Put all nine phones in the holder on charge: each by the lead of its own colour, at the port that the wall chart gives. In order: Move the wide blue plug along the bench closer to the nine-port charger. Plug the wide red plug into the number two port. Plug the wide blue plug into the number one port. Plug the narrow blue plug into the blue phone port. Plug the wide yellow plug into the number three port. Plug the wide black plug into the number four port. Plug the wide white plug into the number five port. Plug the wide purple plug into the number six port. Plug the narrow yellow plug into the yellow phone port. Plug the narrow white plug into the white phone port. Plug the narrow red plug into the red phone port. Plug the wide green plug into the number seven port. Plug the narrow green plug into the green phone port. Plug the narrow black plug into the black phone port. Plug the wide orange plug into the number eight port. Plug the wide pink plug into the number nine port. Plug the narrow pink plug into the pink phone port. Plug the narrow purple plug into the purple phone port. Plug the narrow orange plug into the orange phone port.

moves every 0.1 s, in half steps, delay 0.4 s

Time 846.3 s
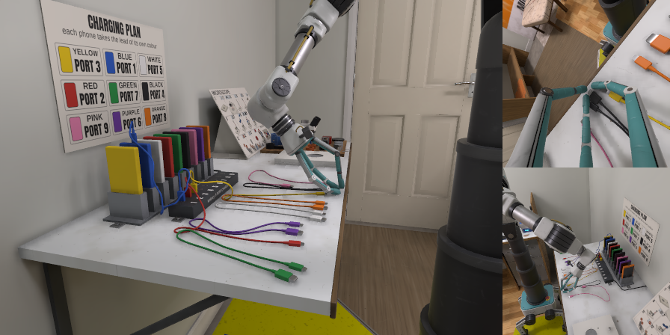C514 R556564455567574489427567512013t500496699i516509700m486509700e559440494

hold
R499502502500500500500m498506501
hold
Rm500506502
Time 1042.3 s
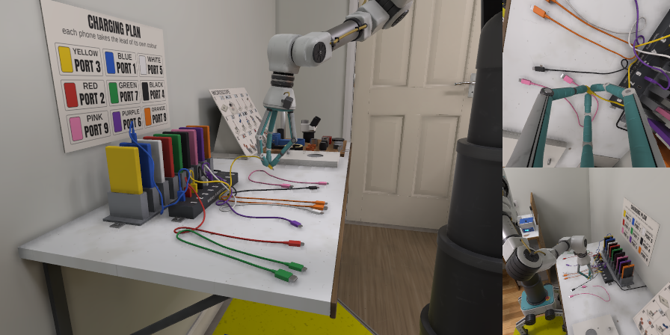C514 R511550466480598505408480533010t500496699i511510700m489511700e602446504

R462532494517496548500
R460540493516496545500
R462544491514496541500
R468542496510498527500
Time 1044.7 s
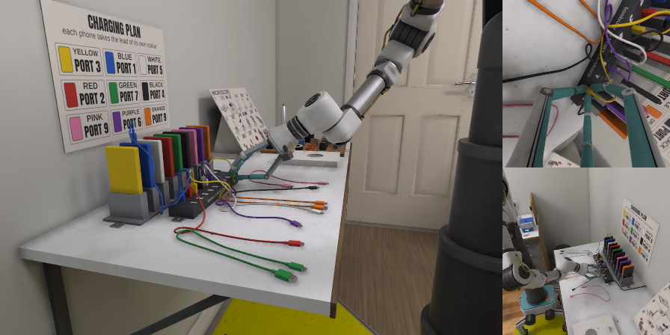C514 R487560469424562520441422521007t500495699i511505700m489506700e611468490

Rt500508498i505503499m495502499
Ri506501498m494502498
Ri508503500m494503499
R496498502t500505499i506503501m494504501
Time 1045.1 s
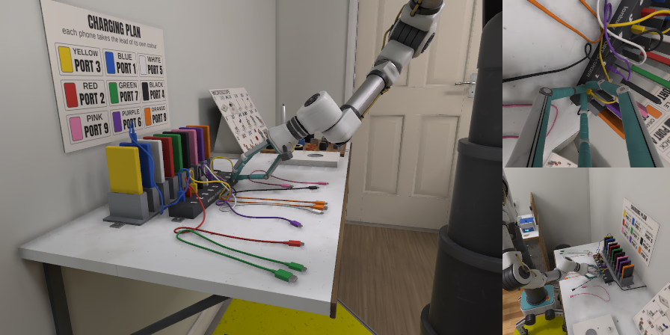C514 R487560469424562520441422521005t500496698i511500700m488501700e611468490

Rt500503500i503502502m496503502
Rt500502499m499501501
Rt500501499
Rt500500499
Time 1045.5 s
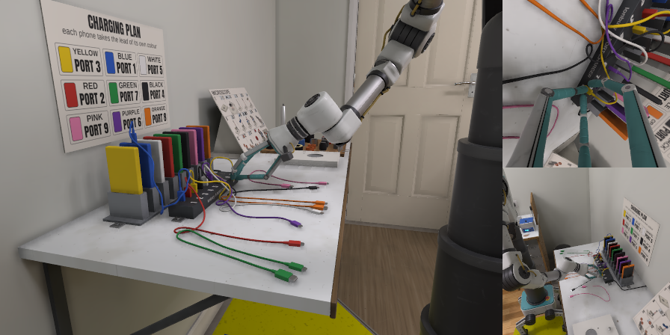C514 R488560469424562520441422521015t500498698i520503699m480504699e611468490

Rt500500499m501500500
Rm501501501
Rt500501500m502502501
Rt500502501
Rt500503501m502504501
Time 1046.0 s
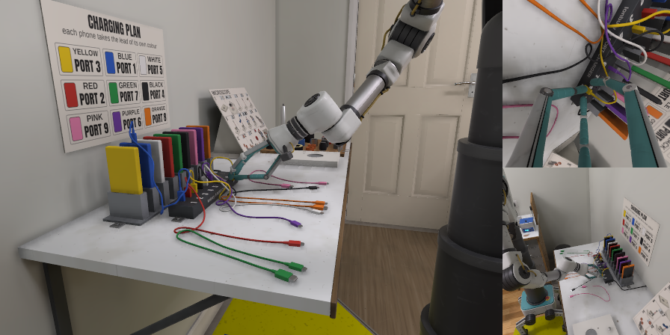C514 R487560469424562520441422521019t500495698i521504700m478505700e611468490

Rt500504500m501504501
Rm500503501
Rt500504498i502510499m496503500
Rm496501500
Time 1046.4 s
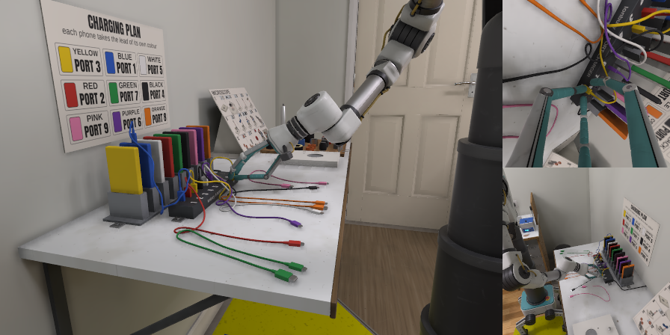C514 R488560469424562520441422521018t500496699i521504700m480509701e611468490

Rt500503497m497500499
hold
Rt500502498
Rt500501500
Rt500500502
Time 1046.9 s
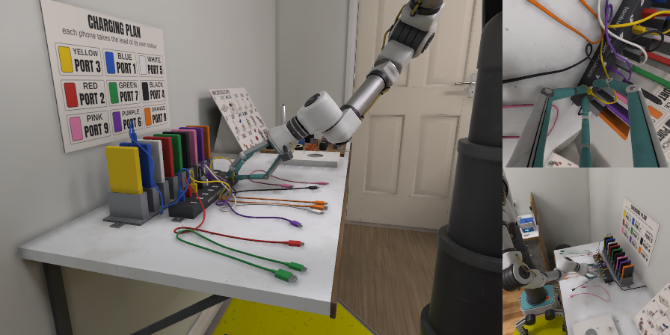C514 R488560469424562520441422521024t500497698i522513700m477510702e611468490

R499500502502500501500t500502502
hold
Rt500503501
Rt500502500
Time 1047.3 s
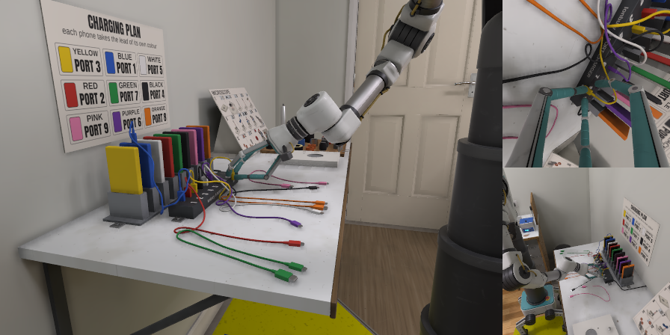C514 R487560469424562520441422521025t500496698i523514700m476510701e611468490

hold
Rt500500498
Rt500499498
R492498504500500497500t500498498
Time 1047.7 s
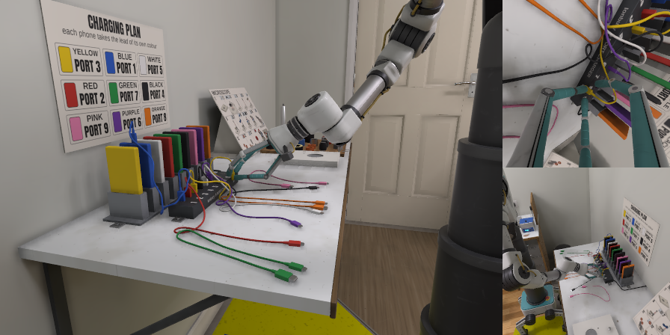C514 R488560468424562520441422521024t500497699i523514700m476510701e611468490

R488494506498500483500
R482490507496500472500t500500501
R478488506493500462500t500503502
R477490508496500459500
R474492508494500458500t500504501
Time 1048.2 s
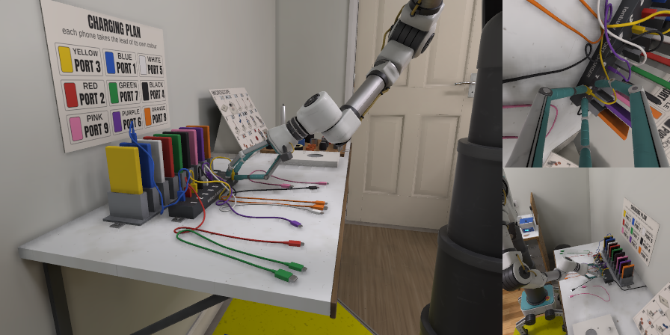C514 R487560469425563520441422521026t500495697i523514700m476510701e609467491

R471494508496500459500
R471494508494500458500
R472494507495500464500t500508499e420476503
hold
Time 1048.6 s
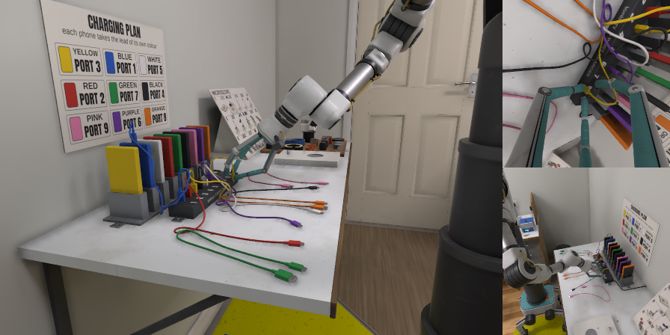C514 R486559469443580517424440523029t500490701i523514700m476510701e600461495

hold
hold
Rt500511498
Rt500509499
